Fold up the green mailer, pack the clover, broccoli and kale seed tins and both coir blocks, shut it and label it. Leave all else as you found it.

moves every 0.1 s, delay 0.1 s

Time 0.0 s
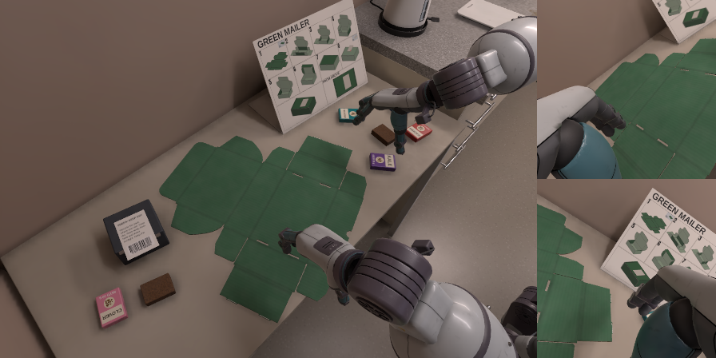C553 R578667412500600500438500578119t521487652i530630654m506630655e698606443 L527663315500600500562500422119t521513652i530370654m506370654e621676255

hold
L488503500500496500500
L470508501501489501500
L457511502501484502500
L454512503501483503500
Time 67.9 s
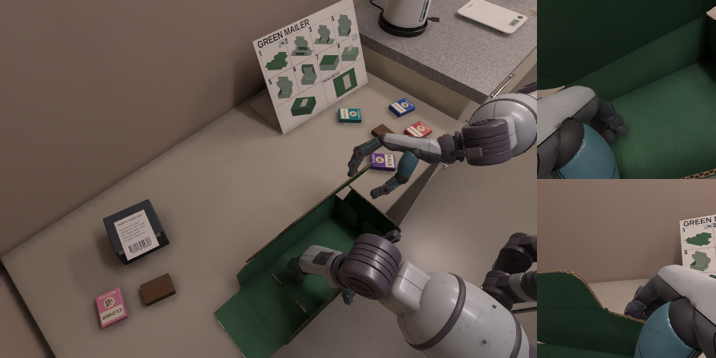C553 R561662368437569464437483576049t521524653i530592655m506594655e697661436 L536698320517597485576477439098t521502654i530383655m506383654e639658253

R516518472511499509500m500496499e514514488 Li500502500
R509513479507499506500m500494498 Lt501498500
Rm500493499 Li500499500m498488501
R496505498i500498499 Lt502499500
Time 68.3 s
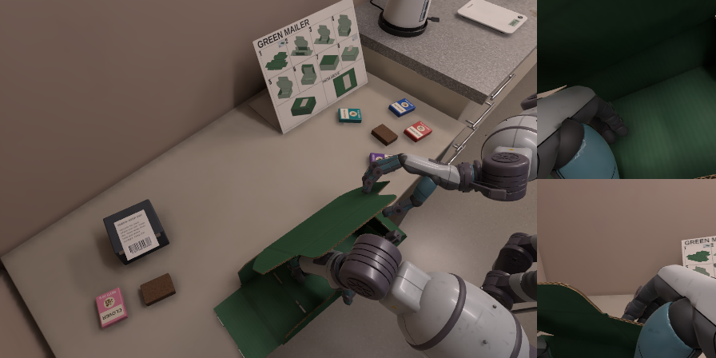C553 R567666360430566473440466572048t521524653i530592655m505594654e702666432 L536698320518597485576477439096t520501653i530385655m505384655e638658252

Ri500499499m500494499 Li500499500m498488501
Ri500501500 Lm498487501
R496504499500500499500 Lt501500500i500498500
R495504500m501495499
R488499510496500496500 Lt501501500i500498500m498487501
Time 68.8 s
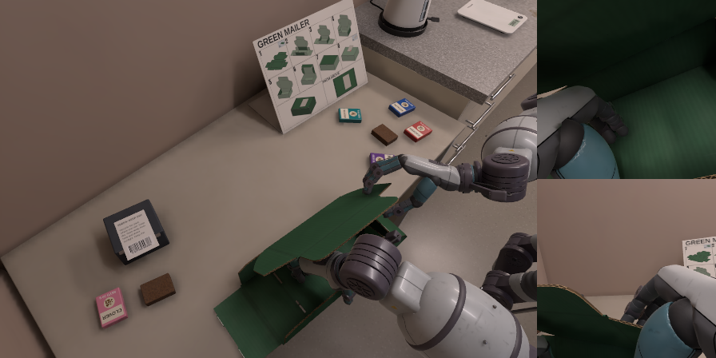C553 R567666360430566473440466572047t521524653i530591654m505592654e702666432 L536698320518597485576477439095t522500653i530385655m506384654e639658252

R479493521492500493500e489489511
R473489528490500491500e484484516 Lt500501500i500498500m498487501
R473489529490500490500m500499500e484483515
R474491531490500490500m499502501e486484515 Li499497500
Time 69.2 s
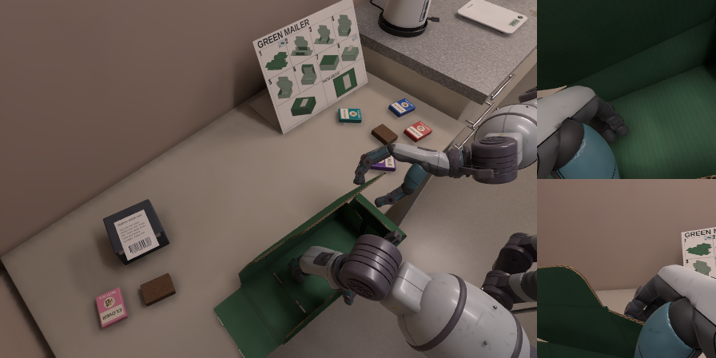C553 R561663367434568467438477575045t521524653i530592654m506588653e699662436 L536698320518597485576477439097t522501653i530384655m506383654e639658252

R478492534490500491500m499504501e490485518
R498498536493500493500e508493524 Lt500499500m497486501
R522501536m500502500e528501530
R536503532e539505530
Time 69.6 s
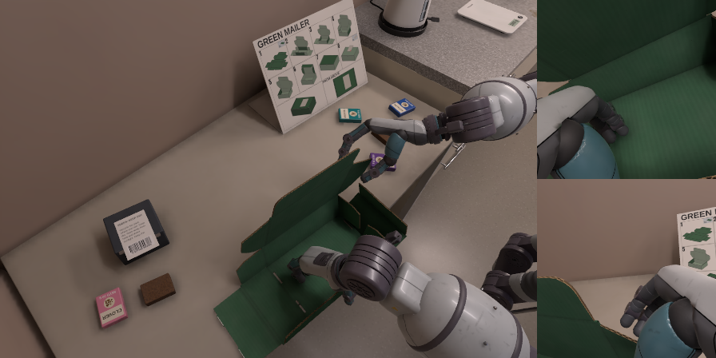C553 R556659380443570457436495577046t521524653i530592654m506591654e696657443 L536698320518597486576477439097t522502653i530384655m506384654e639658252

R539504524e540506526 Li499496499
R538506504e535509513
R536508484e528513500 Li500496499
R523506481 Lt500499500
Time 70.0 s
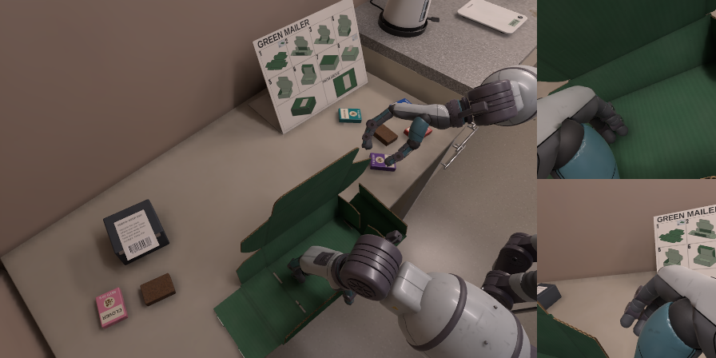C553 R574660390443570457436495577047t521524653i530592654m506591654e712660453 L536698320518597485576477439097t522501653i530384655m505383654e639658252

R507504490
Li500496500m498486501
hold
hold
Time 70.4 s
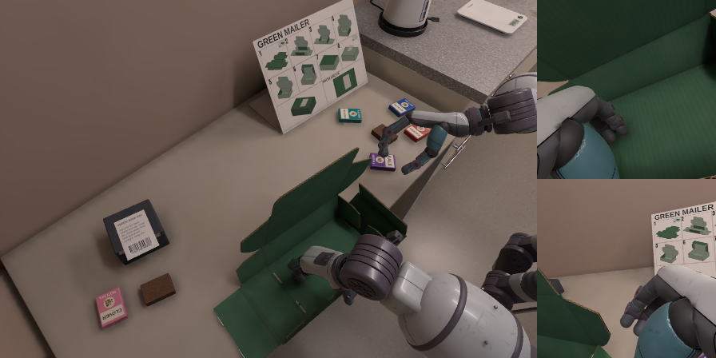C553 R581660385443570457436495577047t521524653i530592654m506591654e716662451 L536698320518597485576477439097t522501653i530384654m506383654e639658252

R496503499 Lt499499500
hold
R495504498
Li499495499
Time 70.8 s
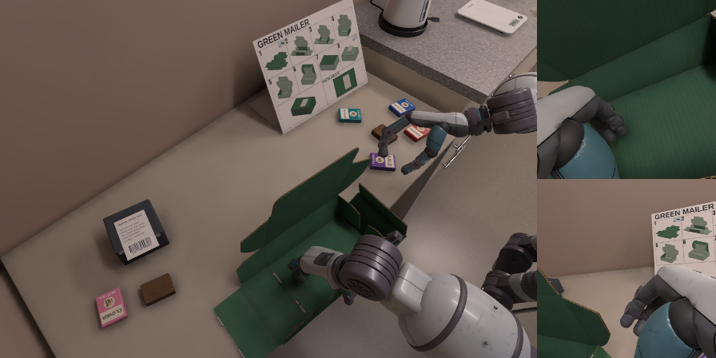C553 R581660385443570457436495577047t521524653i530592654m506591654e716662452 L536698320518597486576477439097t521501653i530384655m506383654e639658252

hold
R496502500 Lt500500501
hold
R497507496503501499500
R500516488510503497500 Lt501499500
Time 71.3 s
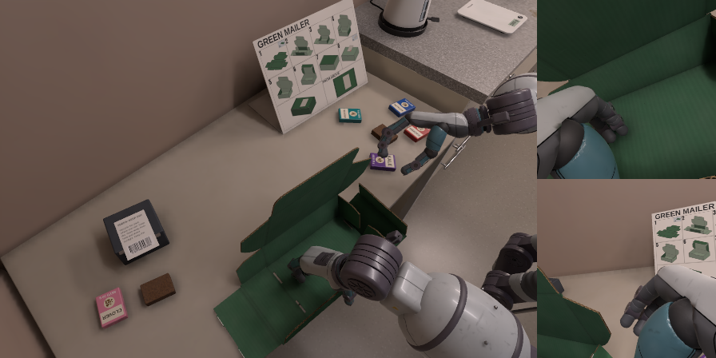C553 R581661384443570457436495577047t521524653i530592654m506591654e716662451 L536698320518597485576477439098t521502654i530383655m506383654e639658252

R503523481516504495500
R504525478518505495500e483505480
R504527478518505495500e482504479 Lm499486501
R503527479518505495500e481504476
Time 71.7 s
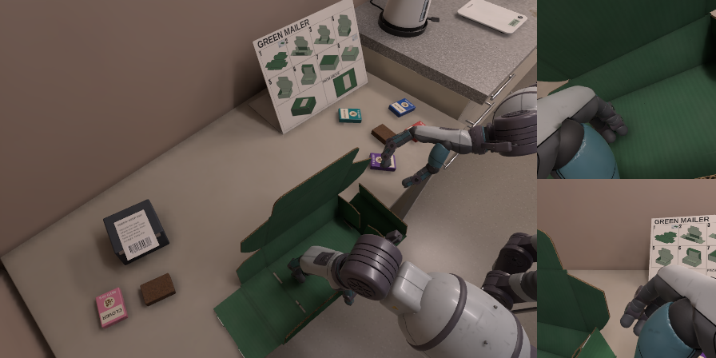C553 R583668379445579474440483578047t521524653i530592654m506591654e712664445 L536698320518597485576477439098t521501653i530383655m506383654e639658252

R503526479518505495500e481503474
R503527479518506495500e481502473 Li499495499
R500527478518506494500
R493524477517506494500 Lt500499499
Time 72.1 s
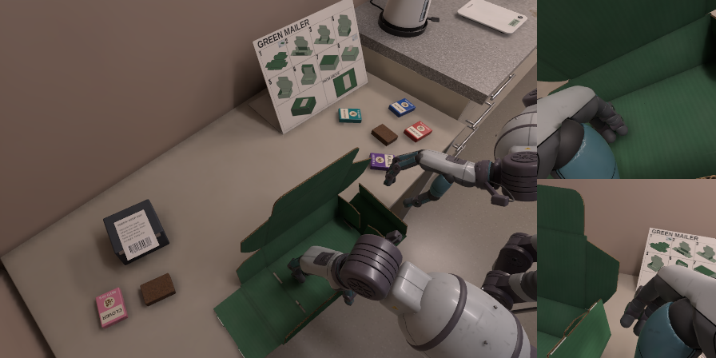C553 R586678372449586499444467576047t521524653i530592654m506591654e704666435 L536698320518597485576477439098t521501653i530383655m506383654e639658252

R484520475516507495500
R475515474515508496500e476502444
R471509474514507495500e476498444 Li499494499m499487501
R471504476513503494500t503500501e479496450
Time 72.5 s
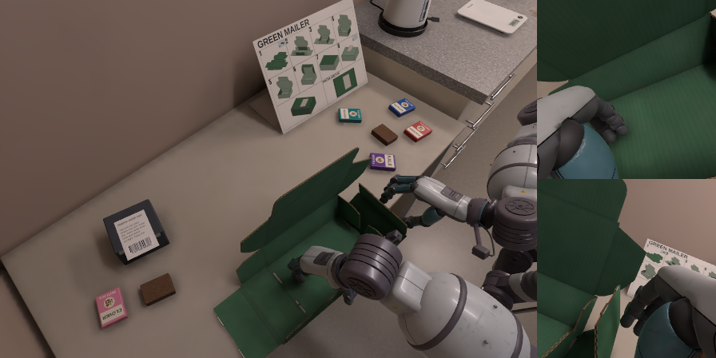C553 R582686363456586525449453572046t519525653i530592654m506591654e694666417 L536698320518597485576477440097t521501653i530383654m506383654e639658252

R469504479512498495500t512497502e484495463 Lt501500501
R472507483509491496500
R475510488507486497500t518493504 Li499496500
R480513494506483499500t521490505 Li499497500
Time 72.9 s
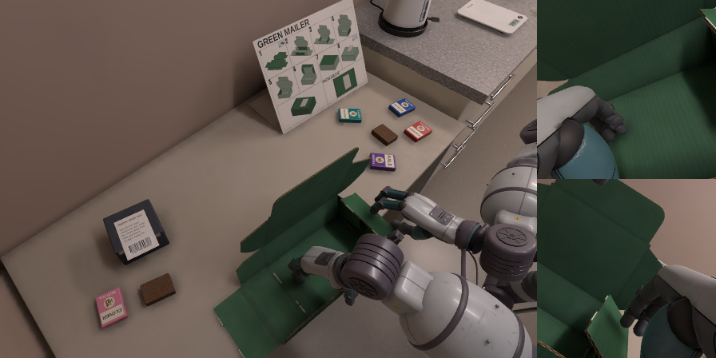C553 R574683355463584538443447562038t504533649i530592654m506591654e686663402 L537697319517597485576477440100t521501653i530381654m506381654e639658252

R484515498506482500500t523487505 Lm499490502
R487517501505482500500t524483505 Li500498499m499491501
R488518501504481499500t525477505e512504528
R490518502504481499500t519472504e516506527 Lm499492501
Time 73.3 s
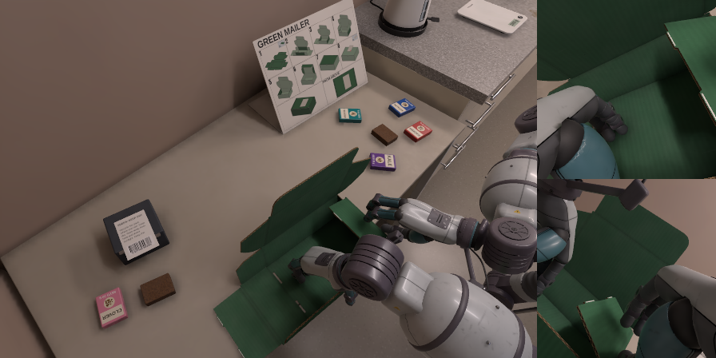C553 R570682351456582536428444541030t521541650i530592654m506591654e684661410 L537697319517597485576477440100t522502653i530382655m506381654e639658252

R490518501505481499500t519469504 Li499498500m499492502
R490518500505481498500t516465504 Lt500497500
R491519498505482497500t513462504e510500523 Lt501495501i500500501
R491519498505482497500t512459503e512502519 Lt501494501m500493502
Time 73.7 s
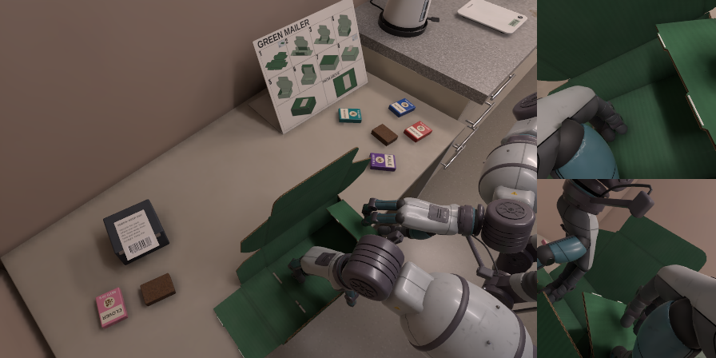C553 R569681351449581529419443516031t527540650i530592654m506591654e688660422 L537698319517597485576477440103t521505652i530381654m505381654e639658252

R492520497506482497500t511457503 Lt501494501m500493502
R493521498507482497500t511454502e503493525 Lt501493502m500494502
R493522498507482497500t511453501e506496521 Lt501493502i499500500
R494524499506482496500t511453500e506497520 Lm499495502
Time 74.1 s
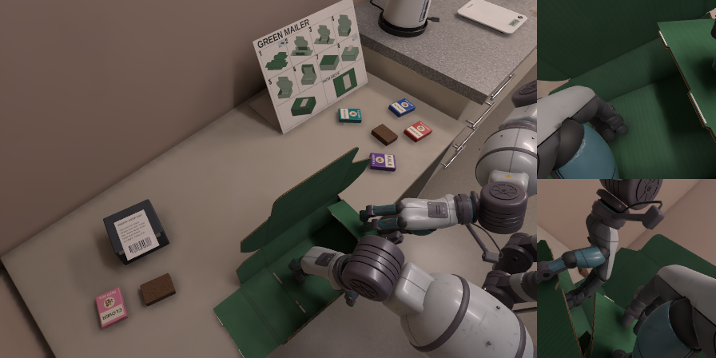C553 R567680349445580523417446490035t525536651i530592654m506591654e689658431 L537697319517597485577478440102t521504653i530382655m506381654e639658252

R494524500507483495500t512452500e502493519 Lt502491501i499501499
R493525501507485492500t508463501e498492514 Lt502490501m499496502
R492526502508488490500t502492501i500494499m500497499e493490510 Li499502500m499497503
R491528502509490488500t502510498i500486497m500493498 Lt501493501i500501500m499497503
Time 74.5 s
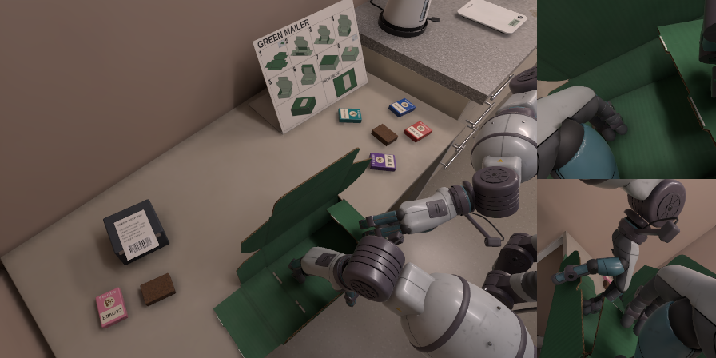C553 R567680347445582519419454464039t521532652i530592654m506591654e687653437 L537698319517597485576478440099t521501653i529382654m506380654e639658252

R490526503507493489500t504522495i500479495m500490497 Lt501496501
R488521505503496494500t506515497i500485496 Lt501497501m499497503
Rt506507500i500496499m500499500 Lt501498501
Rt505499502i500506502m500504502 Lt501498501
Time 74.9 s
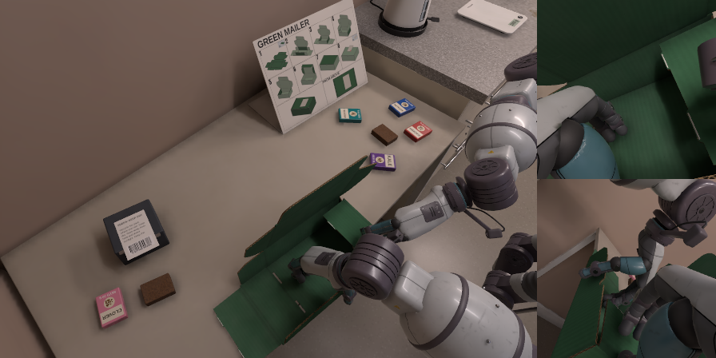C553 R568683346455586523418470452018t517540648i530575651m506582651e680646440 L537698319517597485577477440096t522498654i529383654m506381654e639658252

Rt504493503i500510503m500506502 Lm500498503
Rt504490504i500511503m500505502 Lt501498501
Rt504488504i500508502m500504501 Lt501497500
Rt505488504i500505501 Lm499499503
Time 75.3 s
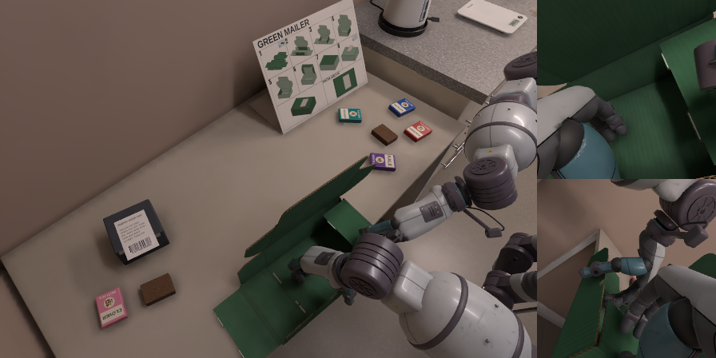C553 R568682346455587522418470452027t517538649i529584653m506587654e679646440 L536697319517597484577477440098t522501654i529383654m506381654e638658252

Rt505488503i500503500m500502500
Rt505488504i500503500m500502500
R490519507500500498500t505487504e505505499 Lt500498500i501500501
R491516507504500492500e500505491 Lm499499503
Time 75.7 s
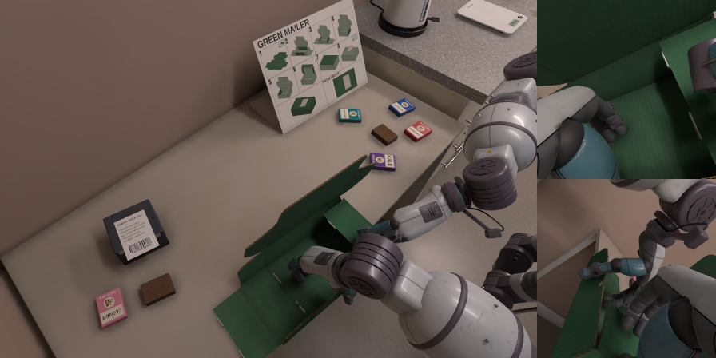C553 R567682345455587522418470452033t517536649i530589654m506590654e679645440 L536698319517597484577477440097t522500653i529383654m506382654e638658252

R493512506508500487500e490498487
R495508504510500485500t503486503i500501500e481487488 Li501499500
R497504504510501484500e476480489 Lt499500500i501497500
R498500503509501484500t501494501i500501500 Lm498496502
